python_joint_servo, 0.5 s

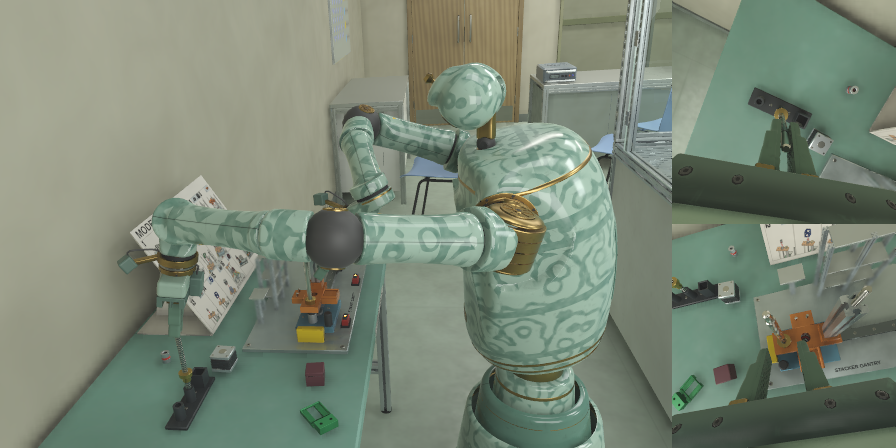R joints 126 -3 -102 108 -137 101 81, 469 77 164, 57 0 -82, 1 -100 1, 33. L joints 120 32 -111 56 -106 93 6, 699 319 167, 20 4 -98, 22 -98 0, 9. Torso joints 213. Base. Camera 234 1140 704, 17 -91 -37, -99 -15 -8
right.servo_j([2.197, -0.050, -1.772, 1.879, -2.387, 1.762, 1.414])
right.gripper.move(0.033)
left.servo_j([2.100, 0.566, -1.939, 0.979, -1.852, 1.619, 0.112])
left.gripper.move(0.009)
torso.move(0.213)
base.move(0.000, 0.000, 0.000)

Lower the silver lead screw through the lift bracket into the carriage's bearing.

right.servo_j([2.335, 0.192, -1.622, 1.893, -2.121, 1.832, 1.111])
left.servo_j([2.236, 0.557, -1.922, 1.090, -1.812, 1.721, -0.147])
left.gripper.move(0.000)
